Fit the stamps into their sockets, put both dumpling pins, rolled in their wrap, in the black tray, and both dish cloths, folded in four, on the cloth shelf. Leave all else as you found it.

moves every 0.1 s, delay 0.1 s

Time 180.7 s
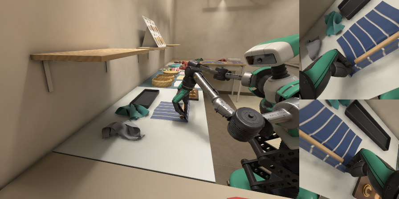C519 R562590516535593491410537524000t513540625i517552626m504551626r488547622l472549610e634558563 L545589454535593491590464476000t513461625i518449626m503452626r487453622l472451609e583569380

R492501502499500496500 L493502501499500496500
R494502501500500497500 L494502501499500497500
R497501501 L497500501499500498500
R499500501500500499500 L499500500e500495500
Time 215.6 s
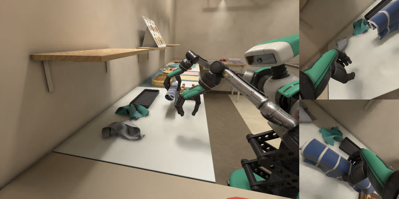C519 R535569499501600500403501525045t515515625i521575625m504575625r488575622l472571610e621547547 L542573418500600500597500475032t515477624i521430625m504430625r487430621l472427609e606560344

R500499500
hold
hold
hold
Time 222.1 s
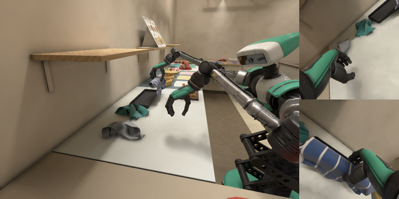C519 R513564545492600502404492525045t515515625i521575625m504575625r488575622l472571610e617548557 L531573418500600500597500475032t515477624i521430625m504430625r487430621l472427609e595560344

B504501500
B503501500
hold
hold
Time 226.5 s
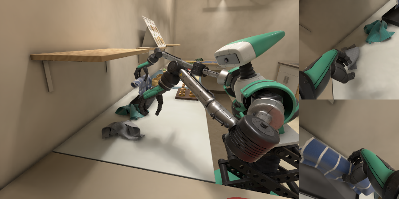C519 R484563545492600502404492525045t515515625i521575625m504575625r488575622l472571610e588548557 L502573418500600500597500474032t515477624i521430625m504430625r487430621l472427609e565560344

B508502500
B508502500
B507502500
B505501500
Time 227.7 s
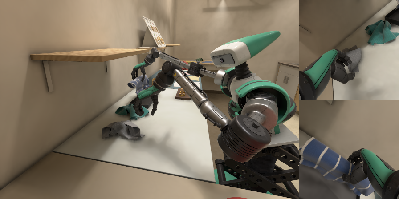C519 R479564545492600502404492525045t515515625i521575625m504575625r488575622l472571610e584548557 L497573418500600500597500474032t515477624i521430625m504430625r487430621l472427609e561560344

hold
hold
R499499500
R497499500
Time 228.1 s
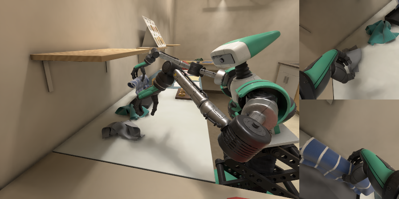C519 R479564545492600502404492525045t515515625i521575625m504575625r488575622l472571610e584548557 L497573418500600500597500474032t515477624i521430625m504430625r487430621l472427609e561560344

R494499501
R490498503500500501500
R486498503
R483499504
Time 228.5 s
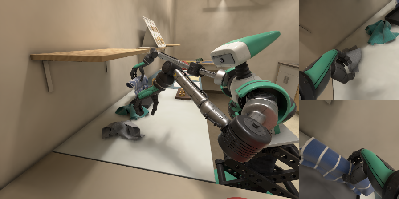C519 R476564546492600502404491525045t515515625i521575625m504575625r488575622l472571610e582547555 L497573418500600500597500474032t515477624i521430625m504430625r487430621l472427609e561560344

R484501504501500501500
R487503504
R491507503
R496510501500500501500
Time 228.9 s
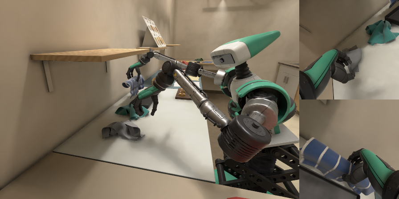C519 R469564548491600503404491525045t515515625i521575625m504575625r488575622l472571610e577547548 L497573418500600500597500474032t515477624i521430625m504430625r487430621l472427609e561560344

R500511500
R503511499
R507512497
R510512496500500499500
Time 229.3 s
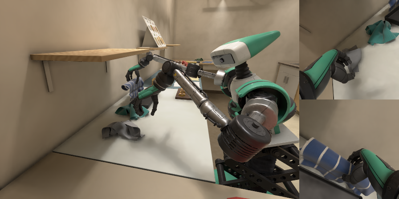C519 R468569548490599503404490525045t515515625i521575625m504575625r488575622l472571610e577549550 L497573418500600500597500474032t515477624i521430625m504430625r487430621l472427609e561560345

R512510496
R513509496499500498500
R513508496
R513509497499500498500e509502510
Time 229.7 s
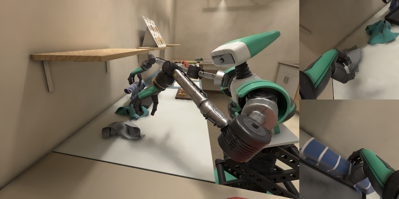C519 R473574546492600502404491525045t515515625i521575625m504575625r488575622l472571610e581553555 L497573418500600500597500474032t515477624i521430625m504430625r487430621l472427609e561560344

R514510498
R514509498500500499500
R514511497500500498500
R513510496499500498500
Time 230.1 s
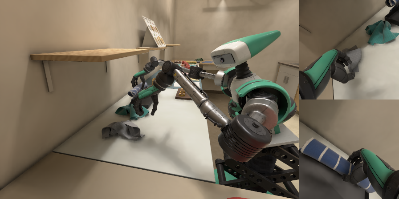C519 R479579545493600502403493525045t515515625i521575625m504575625r488575622l472571610e585555560 L497573418500600500597500474032t515477624i521430625m504430625r487430621l472427609e561559344

R512510496
R511508497499500499500
R509506498
R507504498500500499500
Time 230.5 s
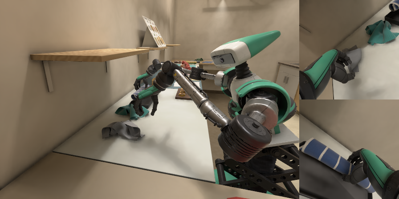C519 R484584544495600501403495525045t515515625i521575625m504575625r488575622l472571610e589557563 L497573418500600500597500474032t515477624i521430625m504430625r487430621l472427609e561559344

R505503499
R504501499500500499500
R502500499
hold
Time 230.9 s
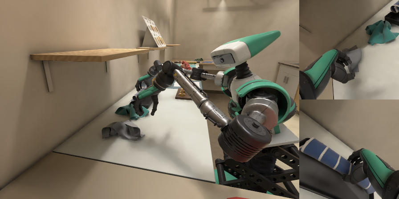C519 R486586543497600501403496526045t515515625i521575625m504575625r488575622l472571610e590558564 L497573418500600500597500474032t515477624i521430625m504430625r487430621l472427609e561559344

hold
hold
R501499500
R503500500
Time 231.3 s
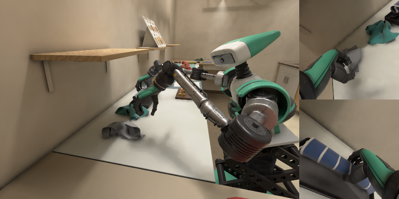C519 R486586543497600501403497526045t515515625i521575625m504575625r488575622l472571610e590558564 L497573418500600500597500474032t515477624i521430625m504430625r487430621l472427609e561559344

R504502499500500499500
R505504499
R508506498499500499500
R510507498499500498500
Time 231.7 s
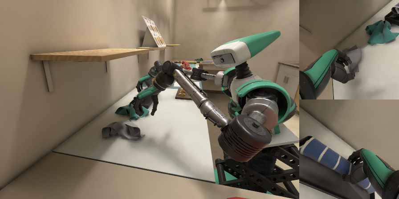C519 R488587542498600501403498526045t515515625i521575625m504575625r488575622l472571610e591558565 L497573418500600500597500474032t515477624i521430625m504430625r487430621l472427609e561559344

R511507497
R510508497500500499500
R508508498500500499500
R505508498
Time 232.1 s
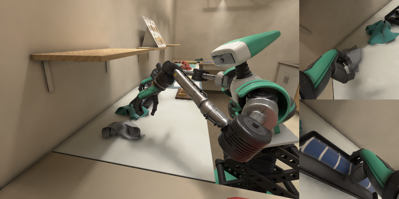C519 R493591541500600500403500526045t515515625i521575625m504575625r488575622l472571610e594560567 L497573418500600500597500474032t515477624i521430625m504430625r487430621l472427609e561559344

R503508499
R502507500e502499502
R501505500
R501503500
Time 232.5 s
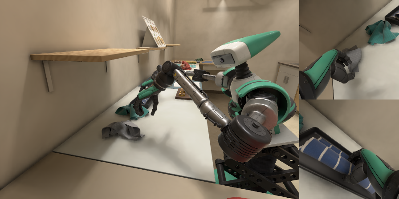C519 R494595541500600500403500526045t515515625i521575625m504575625r488575622l472571610e595561568 L497573418500600500597500475032t515477624i521430625m504430625r487430621l472427609e561560344

R500502500
R500502500
hold
hold
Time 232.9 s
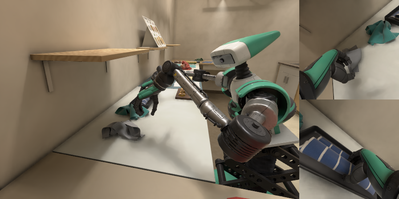C519 R494596541500600500403500526045t515515625i521575625m504575625r488575622l472571610e595561568 L497573418500600500597500474032t515477624i521430625m504430625r487430621l472427609e561560345

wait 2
Rt500512498i500494499m500497499r500499500l500501500
Rt500506499i500499500m500501500r500503500l500506500
Rt500499500i500505500m500506500r500507500l500512500
Rt500496500i500507500m500507500r500508500l501510500
Ri500507500m500506500l501508499
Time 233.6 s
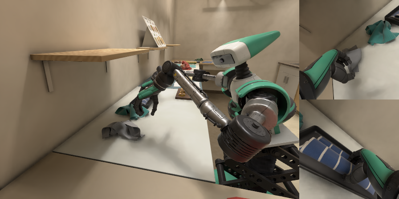C519 R494596541500600500403500526048t515515624i521578625m504578625r488579622l472579610e595561568 L497573418500600500597500474032t515477624i521430625m504430625r487430621l472427609e561560345

R500500500i500504500
Ri500501500m500501500l500503500
hold
hold
hold
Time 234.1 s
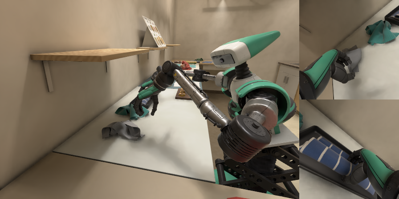C519 R494596541500600500403500526057t515511624i521583625m504583625r488583622l473585609e595561568 L497573418500600500597500474032t515477624i521430625m504430625r487430621l472427609e561560345

R501499500
R501498499500500501500
R501496499500500503500
R501494499501500504500
R501493500502500505500
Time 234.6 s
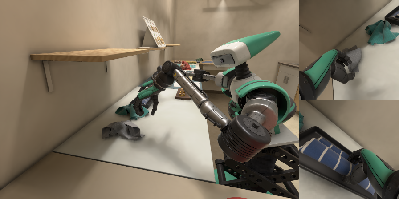C519 R494595541498600500403498525057t515511624i521583625m504583625r488583622l473585609e596561569 L497573418500600500597500474032t515477624i521430625m504430625r487430621l472427609e561560345

R501492500502500506500
R501491500501500506500
R500491501501500507500
R500492501502500508500
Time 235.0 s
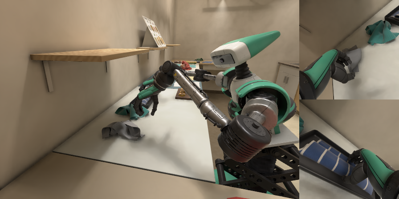C519 R494592541490599503404490525057t515511624i521583625m504583625r488583622l473585609e598561570 L497573418500600500597500474032t515477624i521430625m504430625r487430621l472427609e561560345

R501493500503500508500
R500494500502500507500
R499495500501500506500
R498498500501500504500
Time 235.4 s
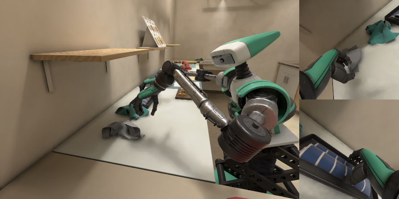C519 R493589541479598506406478525057t515511624i521583625m504583625r488583622l473585609e602562572 L497573418500600500597500474032t515477624i521430625m504430625r487430621l472427609e561560345

R497501501
R497502500
R498501500
hold
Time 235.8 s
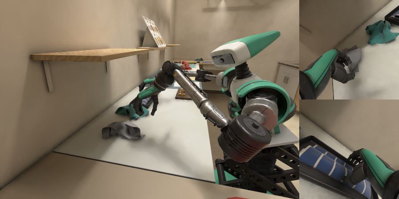C519 R492589541475597507407474525057t515511624i521583625m504583625r488583622l473585609e602563572 L497573418500600500597500474032t515477624i521430625m504430625r487430621l472427609e561560345

R500499500
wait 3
R500500500
R499500501
R498500501
R497499501
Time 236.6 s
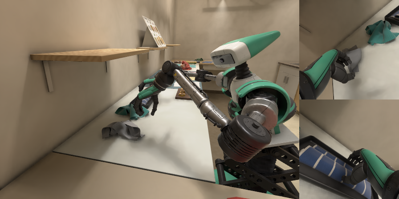C519 R491589542475597507407474525057t515511624i521583625m504583625r488583622l473585609e601563572 L497573418500600500597500474032t515477624i521430625m504430625r487430621l472427609e561560345

R496498502
R495498502
R494499502
R494499502
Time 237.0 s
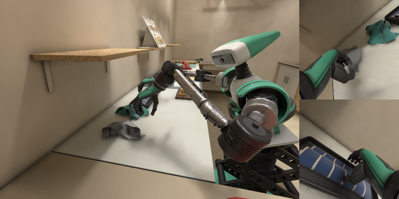C519 R490589542475597506407474525057t515511624i521583625m504583625r488583622l473585609e600563571 L497573418500600500597500474032t515477624i521430625m504430625r487430621l472427609e561560345

R494499502t500501500
R494499501
R494499501
R494499502
